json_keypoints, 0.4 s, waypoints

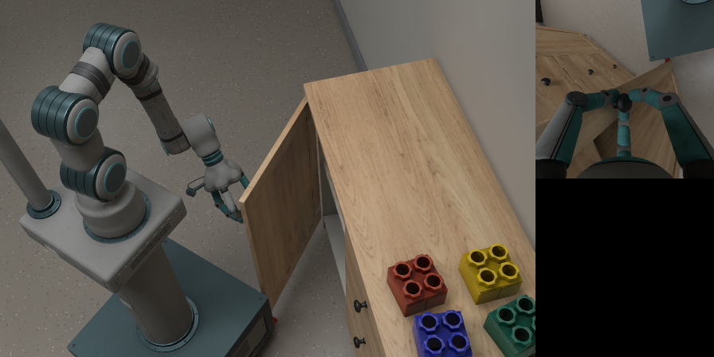R 298 -144 657, -21 -54 -81, 67 53 -53, 19, tips 0 -21 177, 17 9 177, -17 7 177. Camera -405 -928 2152, 45 42 -79, 57 -81 -11
{"arm": {"points": [323.1, -78.7, 754.8, 284.4, -154.1, 667.6, 310.7, -133.5, 646.9], "thumb": [0.0, -21.1, 177.4], "index": [16.7, 8.9, 177.2], "middle": [-17.0, 7.4, 177.0]}}

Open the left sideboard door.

{"arm": {"points": [340.6, 7.9, 754.8, 291.9, -54.1, 663.4, 310.5, -45.1, 650.6], "thumb": [0.0, 0.5, 164.7], "index": [-9.3, -10.2, 157.3], "middle": [12.1, 2.4, 160.1]}}
